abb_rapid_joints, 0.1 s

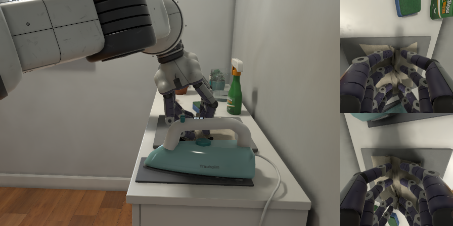R joints 102 1 -103 61 -95 85 90, 913 -15 845, 32 -19 -93, -80 47 -37, 23, tips 30 -25 234, 29 24 235, -29 24 234, -29 -25 234. L joints 96 18 -92 60 -89 71 11, 996 119 846, 31 -21 -93, 80 -47 37, 24, tips 30 25 235, 29 -24 234, -29 -25 234, -29 24 234. Torso joints 472. Camera 331 -857 1201, 47 83 -29, 87 -49 2
T_ROB_R: MoveAbsJ [102.4,1.0,-102.9,60.5,-95.3,84.8,90.1], vmax, fine, tool0;
T_ROB_R: g_MoveTo 23.3;
T_ROB_R: Set_thumb [29.6,-24.7,234.5];
T_ROB_R: Set_index [29.5,24.2,234.5];
T_ROB_R: Set_middle [-29.5,24.3,234.5];
T_ROB_R: Set_ring [-29.5,-24.7,234.1];
T_ROB_L: MoveAbsJ [95.8,17.7,-91.7,59.6,-88.8,70.8,11.5], vmax, fine, tool0;
T_ROB_L: g_MoveTo 24.0;
T_ROB_L: Set_thumb [29.6,25.2,234.9];
T_ROB_L: Set_index [29.5,-24.4,234.0];
T_ROB_L: Set_middle [-29.5,-24.6,234.3];
T_ROB_L: Set_ring [-29.5,24.4,234.3];
Set_torso [472.4];

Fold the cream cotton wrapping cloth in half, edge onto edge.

T_ROB_R: MoveAbsJ [102.3,0.9,-103.0,60.2,-95.4,84.6,89.9], vmax, fine, tool0;
T_ROB_R: g_MoveTo 24.3;
T_ROB_R: Set_thumb [29.6,-24.8,234.5];
T_ROB_R: Set_index [29.5,25.2,234.5];
T_ROB_R: Set_middle [-29.5,24.8,235.1];
T_ROB_R: Set_ring [-29.5,-25.0,234.1];
T_ROB_L: MoveAbsJ [95.8,17.7,-91.7,59.7,-88.9,70.7,11.5], vmax, fine, tool0;
T_ROB_L: g_MoveTo 24.2;
T_ROB_L: Set_thumb [29.6,25.6,234.9];
T_ROB_L: Set_index [29.5,-25.1,234.6];
T_ROB_L: Set_middle [-29.5,-24.8,234.6];
T_ROB_L: Set_ring [-29.5,23.8,234.6];
